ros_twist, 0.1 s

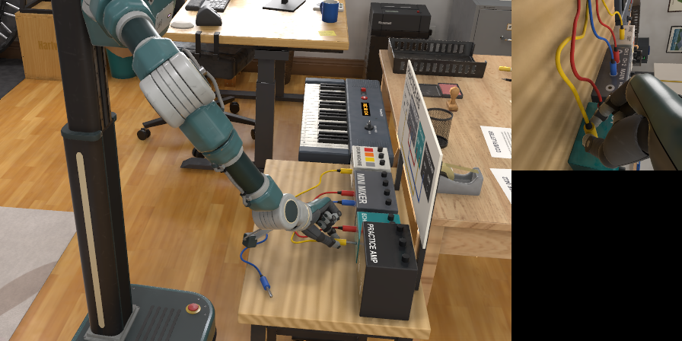R 547 -221 41, 71 13 -69, -10 99 7, 2, tips 15 36 124, 16 60 125, 7 45 63, -10 43 57, -22 42 51. Base. Camera 553 -1352 832, -14 86 -49, 98 17 2

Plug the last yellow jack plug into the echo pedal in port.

twist: {linear: {x: 0.029, y: -0.001, z: 0.000}, angular: {x: 0.00, y: 0.00, z: 0.00}}
gripper: {position: 0.000}
thumb: {thumb_x: 0.000, thumb_y: 0.000, thumb_z: 0.000}
index: {index_x: 0.000, index_y: 0.000, index_z: 0.000}
middle: {middle_x: 0.000, middle_y: 0.000, middle_z: 0.000}
ring: {ring_x: 0.000, ring_y: 0.000, ring_z: 0.000}
little: {little_x: 0.000, little_y: 0.000, little_z: 0.000}
cmd_vel: {linear: {x: 0.000, y: 0.000}, angular: {z: 0.00}}
